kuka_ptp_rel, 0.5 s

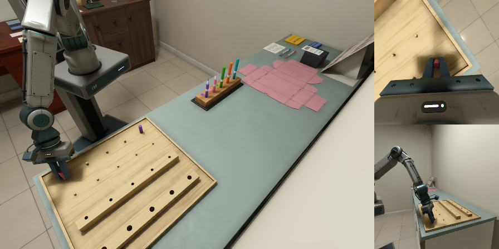R joints 33 47 -27 104 58 21 -49, 414 -468 32, 21 -27 -94, -80 -61 0, 14. Torso joints 517. Camera 942 -566 657, -30 61 -73, 89 46 2

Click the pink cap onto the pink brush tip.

PTP_REL {A1 -2.45, A2 -1.04, A3 -3.52, A4 -0.21, A5 -0.79, A6 2.79, A7 1.52}
GRIP(0.2)
